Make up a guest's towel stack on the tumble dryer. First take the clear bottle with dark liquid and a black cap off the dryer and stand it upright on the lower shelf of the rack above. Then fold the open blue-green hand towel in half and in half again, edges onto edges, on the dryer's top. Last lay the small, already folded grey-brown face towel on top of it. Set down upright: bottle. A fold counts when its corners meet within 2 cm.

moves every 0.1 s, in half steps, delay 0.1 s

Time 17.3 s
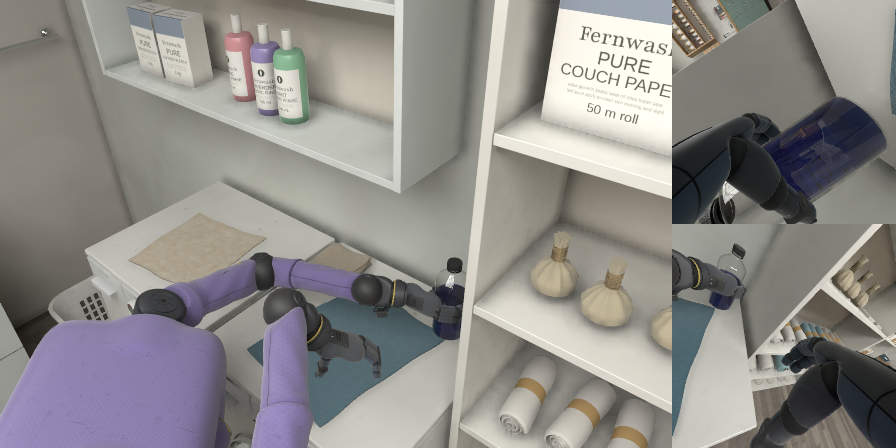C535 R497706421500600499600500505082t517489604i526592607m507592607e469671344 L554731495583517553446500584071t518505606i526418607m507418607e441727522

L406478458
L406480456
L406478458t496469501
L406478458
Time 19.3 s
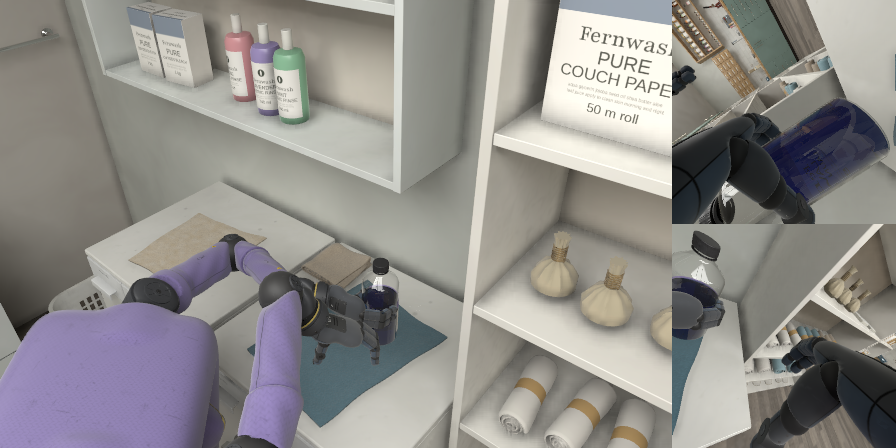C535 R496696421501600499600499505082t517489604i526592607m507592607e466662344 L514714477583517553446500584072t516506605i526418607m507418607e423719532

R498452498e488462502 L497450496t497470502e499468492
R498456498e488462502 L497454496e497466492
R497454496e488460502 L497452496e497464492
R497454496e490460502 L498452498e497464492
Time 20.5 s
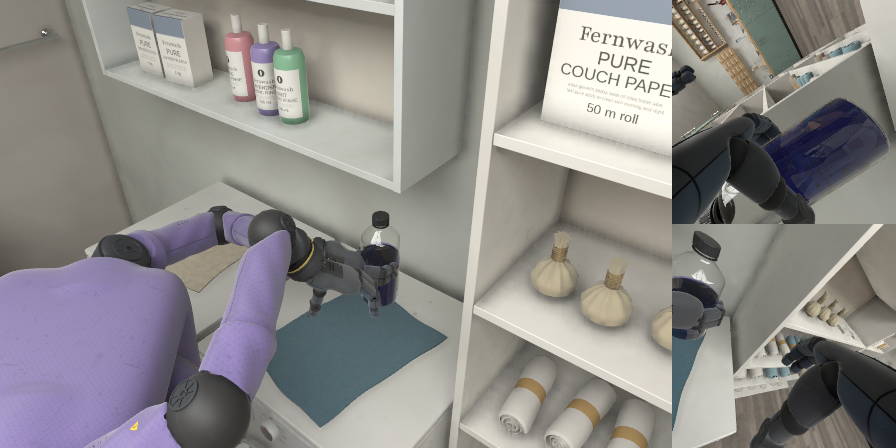C535 R496666421501600499600500505082t517489604i526592607m507592607e458634346 L514685477583517553446500584072t516506605i526419607m507419607e420694528

R499456496e492462503 L497452496e499462494
R497458496e492462503 L497452496e499464494
R497456496e494462503 L497454496t498471502i500528496m500517499e499464494
R497456496e494462503 L497454496e497464494
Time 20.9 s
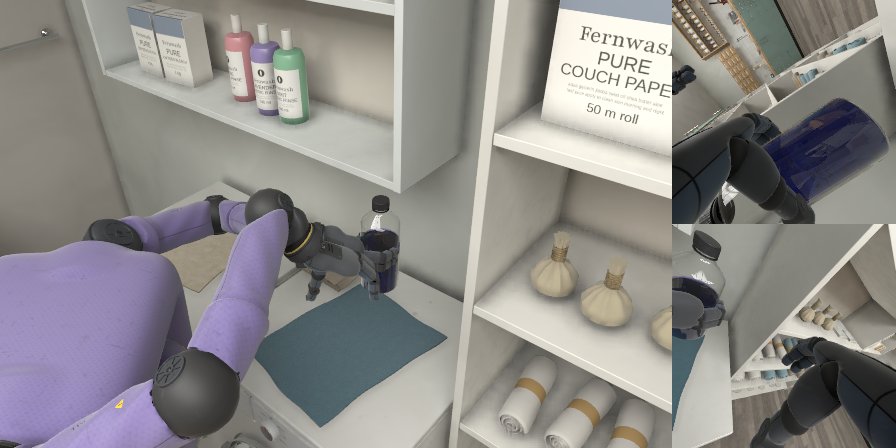C535 R496657421500600499600500505082t517489604i526592607m507592607e456625346 L514675477583517553446500584072t516506605i526419607m507419607e419686527

R497456496e494460503 L498454498e497462494
R498454498e495458505 L498452498e499460494
R498452498e495458505 L497450496e499460494
R497454496e494460503 L497452496e499462494
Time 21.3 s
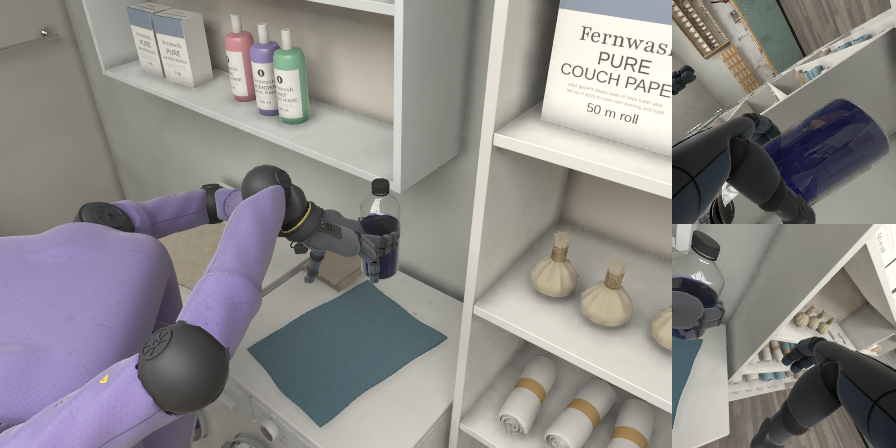C535 R496648421501600499600500505082t517489604i526592607m507592607e454615346 L514666477583517553446500584072t516507605i526419607m507419607e418677526

R497456496e496460503 L497454496e499464494
R497458496e496462503 L497456496e499464494
R497464496e498464502 L497460496e497466494
R497472496e500470502 L498470498e497474494
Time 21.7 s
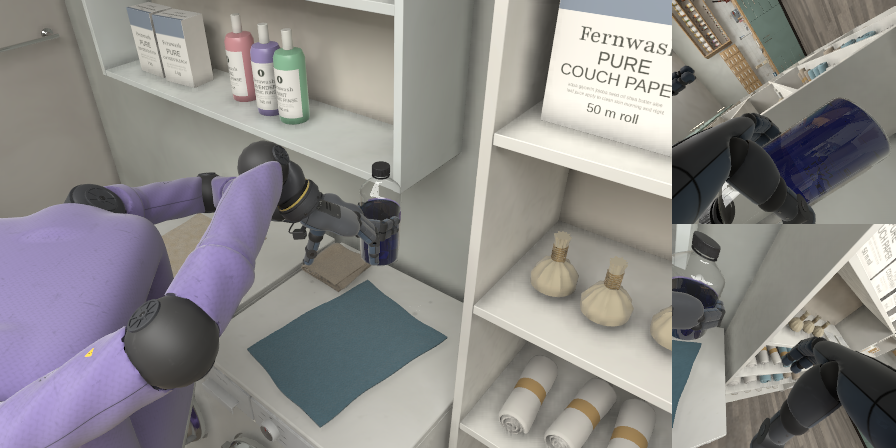C535 R496639421500600499600500505082t517489604i526592607m507592607e453606347 L515657477583517553446500584072t516507605i526419607m507419607e418669524

R497482496500500502500e500482502 L498480498e499488496
R499490496 L497488496e503498495
Le504502497
hold
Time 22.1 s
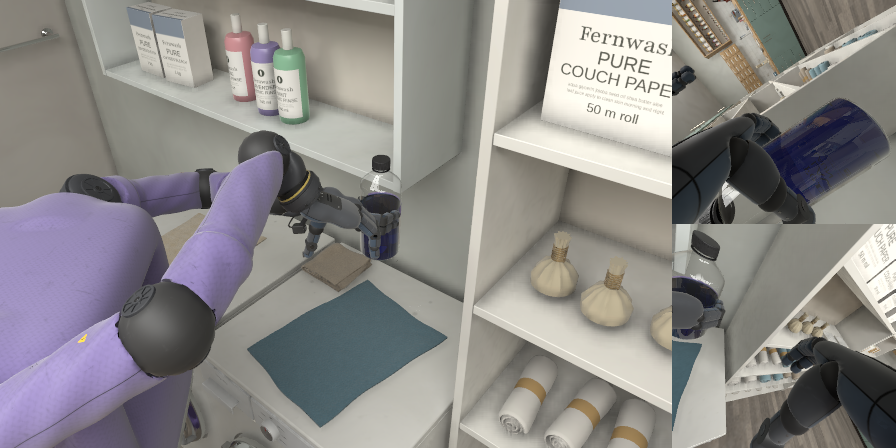C535 R497636421499600499600501505082t517489604i526592607m507592607e453601347 L515655477583517553446500584072t516507605i526419607m507419607e417666524

hold
hold
R495496497 L470462517500498500500
L447434539500496500500
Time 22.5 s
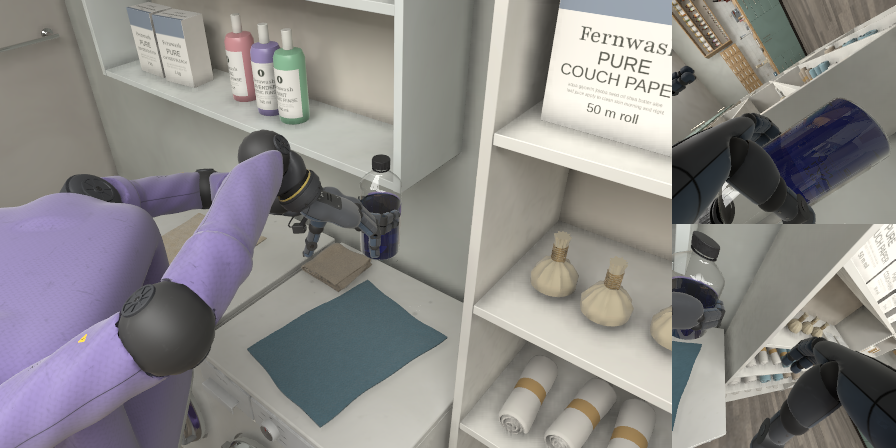C535 R497636421500600499600501505082t517489604i526592607m507592607e453601347 L514654478583518553446500584072t516507605i526419607m507419607e417666524

L439424548500494500500
L438426546500492500500
L440426544500492500500
L444426545500494500500
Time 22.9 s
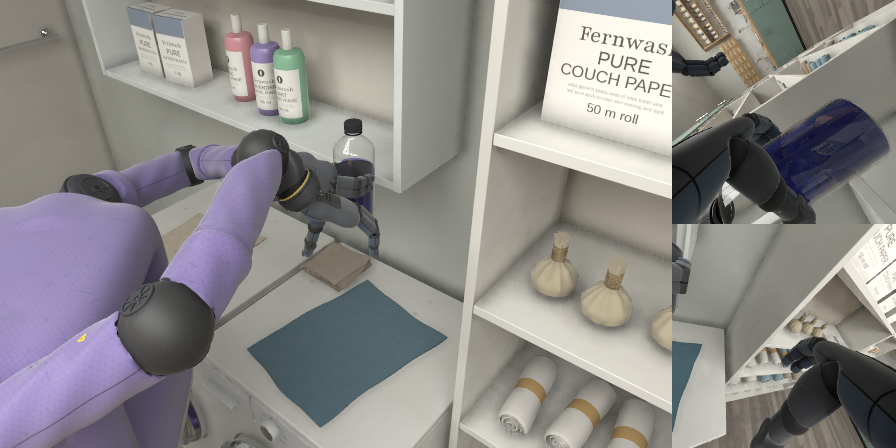C535 R496636421500600499600500505082t517489604i526592607m507592607e453601347 L501638489580517557442500581072t516507605i526419607m507419607e408655532

L447428549502494500500
L450430553502494500500
L464440564500492500500
L481452574500492500500
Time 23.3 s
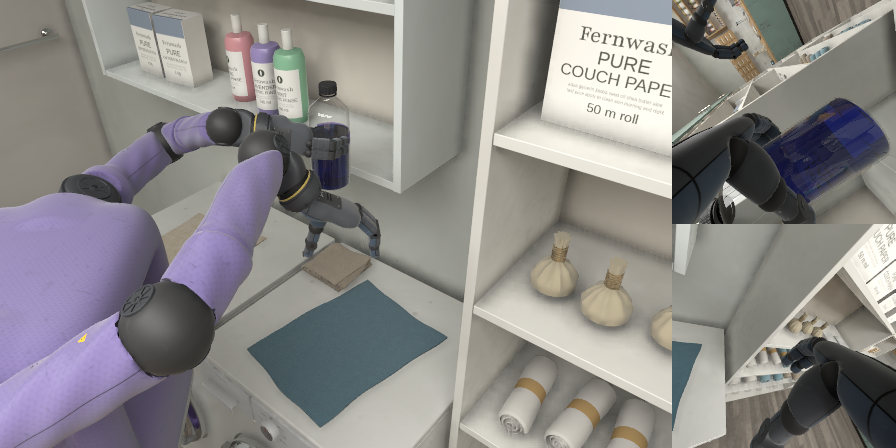C535 R497636421499600499600501505082t517489604i526592607m507592607e453601347 L490624501577517561438500579072t516507605i526419607m507419607e395643538

L502470579500494500500
L516484578500494500500
L528496577500494500500
L534502572
